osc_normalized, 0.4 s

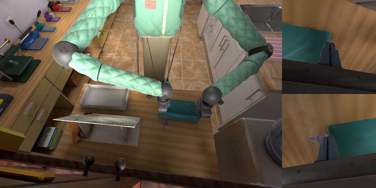R 670 71 79, 15 0 -99, -99 -2 -15, 2. L 679 309 80, 15 0 -99, 99 3 15, 2. Base. Camera 1025 19 868, -52 -10 -85, -11 99 -5

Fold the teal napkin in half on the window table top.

[-0.187, -0.005, 0.047, -0.005, -0.193, 0.000, 1.00, -0.185, -0.002, 0.045, -0.003, -0.198, 0.002, 1.00, 0.000, 0.000, 0.000]
